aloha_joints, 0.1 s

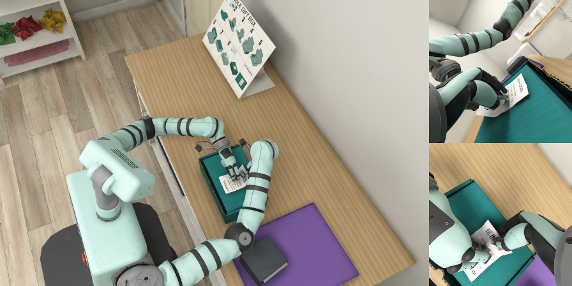R joints 92 15 -46 56 117 -126 94, 543 47 951, -62 5 -78, 78 15 -61, 0, tips 13 33 104, 18 44 105, 4 40 105. L joints 48 43 -24 102 121 -69 -25, 500 60 939, 6 -53 -85, -10 84 -53, 3, tips 13 -33 103, 18 -49 105, 4 -49 105. Torso joints 194. Base. Camera 161 -500 2202, 23 49 -84, 91 -41 1
[0.832, 0.743, -0.423, 1.783, 2.111, -1.207, -0.438, 0.04, 0.013, -0.033, 0.103, 0.018, -0.049, 0.105, 0.004, -0.049, 0.105, 1.601, 0.265, -0.810, 0.981, 2.035, -2.198, 1.633, 0.00, 0.013, 0.033, 0.104, 0.018, 0.044, 0.105, 0.004, 0.040, 0.105, 0.194, 0.000, 0.000, 0.000]

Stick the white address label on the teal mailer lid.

[0.831, 0.739, -0.426, 1.777, 2.109, -1.207, -0.443, 0.08, 0.013, -0.029, 0.104, 0.018, -0.049, 0.105, 0.004, -0.049, 0.105, 1.603, 0.265, -0.808, 0.976, 2.035, -2.198, 1.629, 0.00, 0.014, 0.040, 0.101, 0.018, 0.041, 0.104, 0.004, 0.038, 0.103, 0.193, 0.000, 0.000, 0.000]
